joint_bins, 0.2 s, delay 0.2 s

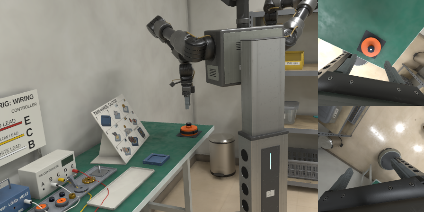R joints 153 53 -140 111 -84 33 -145, 423 -450 442, 0 0 -100, -99 -16 0, 110. L joints 113 13 -146 144 -38 -21 -99, 315 208 176, 0 0 -100, 88 -47 0, 80. Torso joints 828. Base. Camera -1406 919 631, 93 -29 -23, -31 -95 -8

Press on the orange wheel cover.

128 128 128 128 128 128 128 255 128 128 128 128 128 128 128 185 128 128 128 128
